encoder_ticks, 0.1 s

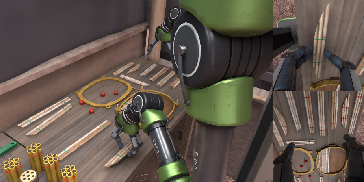R joints 49 15 118 27 -100 149, 418 -540 164, 0 0 -100, -99 10 0, 126, tips 0 -75 146, 12 74 147, -12 74 147. L joints -46 -18 129 -23 -78 -146, 327 27 36, 1 0 -100, 99 -17 1, 27, tips 0 22 145, 12 -22 146, -12 -22 146. Torso joints 597. Base. Camera 52 601 675, 34 -78 -53, -90 -43 5
2610,2214,3387,2352,910,3742,126,0,-75,146,12,74,147,-12,74,147,1524,1841,3518,1784,1166,390,27,0,22,145,12,-22,146,-12,-22,146,597,0,0,2048

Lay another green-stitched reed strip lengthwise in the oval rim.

2610,2214,3387,2352,910,3742,126,0,-75,146,12,74,147,-12,74,147,1518,1846,3515,1782,1163,394,24,0,21,145,12,-21,146,-12,-21,146,597,0,0,2048
